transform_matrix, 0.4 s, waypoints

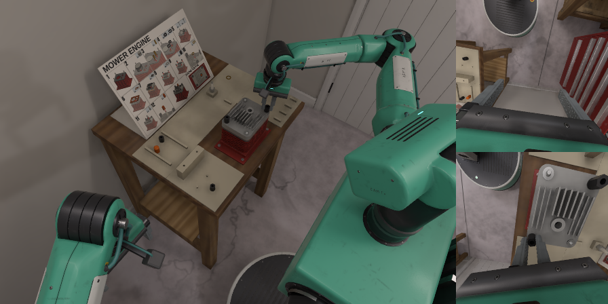R 463 -360 158, 0 0 -100, 93 36 0, 16. L 420 298 330, 0 0 -100, 0 100 0, 110. Base. Camera 181 337 971, 29 -47 -83, -82 -57 4
right matrix: -0.358 0.934 0.001 0.463 0.934 0.358 0.002 -0.360 0.002 0.001 -1.000 0.158; gripper: 0.016
left matrix: -1.000 0.000 -0.002 0.420 0.000 1.000 0.001 0.298 0.002 0.001 -1.000 0.330; gripper: 0.110
base: 0.000 0.000 0.000

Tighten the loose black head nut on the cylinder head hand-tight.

right matrix: 0.539 0.843 0.001 0.463 0.843 -0.539 0.001 -0.360 0.001 0.000 -1.000 0.159; gripper: 0.000
left matrix: -1.000 0.000 -0.001 0.420 0.000 1.000 0.001 0.298 0.001 0.001 -1.000 0.329
